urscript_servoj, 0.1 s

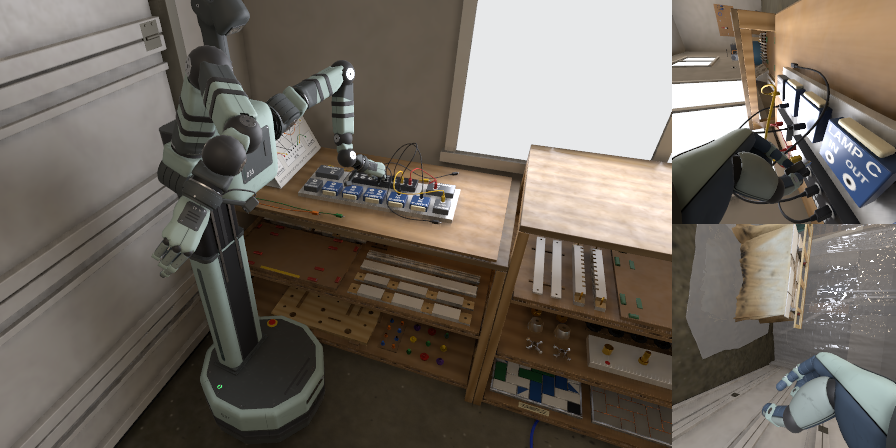R joints 158 -6 -35 99 41 -38 -17, 354 -529 528, -55 -32 -77, 51 -86 0, 11, tips 13 22 104, 13 56 105, 6 37 62, -8 34 55. L joints 139 68 -35 126 -23 70 -95, 287 536 123, -12 66 -74, -97 -24 -5, 2, tips 14 -29 104, 13 -50 105, 5 -38 53, -9 -36 47. Torso joints 840. Base. Camera 864 -879 996, -39 71 -58, 89 46 -3
servoj([2.7629, -0.1118, -0.6127, 1.7261, 0.7165, -0.6684, -0.2919]) # right
rq_move(219) # right
set_thumb([0.013, 0.022, 0.104]) # right
set_index([0.013, 0.056, 0.105]) # right
set_middle([0.006, 0.037, 0.062]) # right
set_ring([-0.008, 0.034, 0.055]) # right
servoj([2.4336, 1.1861, -0.6142, 2.1908, -0.3986, 1.2183, -1.6582]) # left
rq_move(249) # left
set_thumb([0.014, -0.029, 0.104]) # left
set_index([0.013, -0.050, 0.105]) # left
set_middle([0.005, -0.038, 0.053]) # left
set_ring([-0.009, -0.036, 0.047]) # left
set_torso([0.840])
set_base([0.000, 0.000, 0.0000])

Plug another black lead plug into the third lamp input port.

servoj([2.7614, -0.1106, -0.6130, 1.7248, 0.7163, -0.6680, -0.2918]) # right
rq_move(220) # right
servoj([2.4358, 1.2408, -0.5620, 2.1557, -0.3295, 1.2322, -1.6792]) # left
rq_move(255) # left
set_thumb([0.014, -0.034, 0.103]) # left
set_index([0.014, -0.045, 0.103]) # left
set_middle([0.005, -0.038, 0.054]) # left
set_ring([-0.009, -0.036, 0.048]) # left
set_base([0.000, 0.000, -0.0001])
